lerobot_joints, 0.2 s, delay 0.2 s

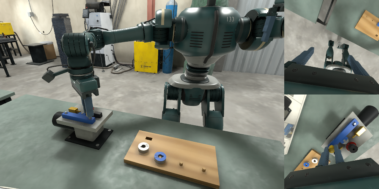R joints 70 71 -67 89 -97 95 -115, 456 -448 145, 0 0 -100, -74 -67 0, 18. L joints 105 45 -63 121 -59 115 -94, 310 168 361, 0 0 -100, 0 -100 0, 110. Torso joints 409. Base. Camera 869 -229 420, -89 -9 -44, -10 100 0
{"right_j1.pos": 70.4, "right_j2.pos": 70.8, "right_j3.pos": -66.7, "right_j4.pos": 89.5, "right_j5.pos": -96.6, "right_j6.pos": 94.7, "right_j7.pos": -115.1, "right_grip.pos": 16, "left_j1.pos": 105.3, "left_j2.pos": 44.6, "left_j3.pos": -63.4, "left_j4.pos": 120.8, "left_j5.pos": -59.1, "left_j6.pos": 114.7, "left_j7.pos": -94.2, "left_grip.pos": 100, "t1.pos": 409.0, "forward.pos": 0.0, "left.pos": 0.0, "turn_left.pos": 0.0}

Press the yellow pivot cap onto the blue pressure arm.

{"right_j1.pos": 69.5, "right_j2.pos": 70.8, "right_j3.pos": -67.0, "right_j4.pos": 89.5, "right_j5.pos": -96.9, "right_j6.pos": 93.5, "right_j7.pos": -115.0, "right_grip.pos": 0, "left_j1.pos": 105.3, "left_j2.pos": 44.6, "left_j3.pos": -63.4, "left_j4.pos": 120.8, "left_j5.pos": -59.1, "left_j6.pos": 114.7, "left_j7.pos": -94.2, "left_grip.pos": 100, "t1.pos": 409.0, "forward.pos": -0.1, "left.pos": -0.1, "turn_left.pos": 0.0}
